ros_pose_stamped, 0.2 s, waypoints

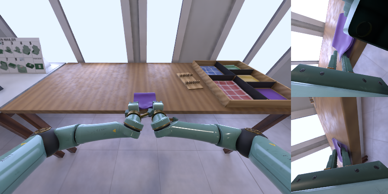R 622 -53 23, 93 6 -37, -37 3 -93, 15. L 617 57 23, 93 2 -37, -37 -7 -93, 15. Base. Head 0 42. Camera 218 0 449, 74 0 -67, 0 -100 0
right_pose: {position: {x: 0.6221, y: -0.0530, z: 0.0233}, orientation: {x: -0.586, y: 0.583, z: -0.372, w: 0.422}}
right_gripper: {position: 0.0154}
left_pose: {position: {x: 0.6173, y: 0.0568, z: 0.0233}, orientation: {x: -0.609, y: 0.562, z: -0.403, w: 0.388}}
left_gripper: {position: 0.0154}
base: {forward: 0.0000, left: 0.0000, turn_left: 0.000}
head: {pan: 0.000, tilt: 0.732}

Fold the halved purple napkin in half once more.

right_pose: {position: {x: 0.6214, y: -0.0530, z: 0.0244}, orientation: {x: -0.585, y: 0.582, z: -0.374, w: 0.423}}
right_gripper: {position: 0.0162}
left_pose: {position: {x: 0.6168, y: 0.0568, z: 0.0233}, orientation: {x: -0.608, y: 0.560, z: -0.406, w: 0.391}}
left_gripper: {position: 0.0162}
base: {forward: -0.0002, left: 0.0000, turn_left: 0.000}
head: {pan: 0.002, tilt: 0.733}
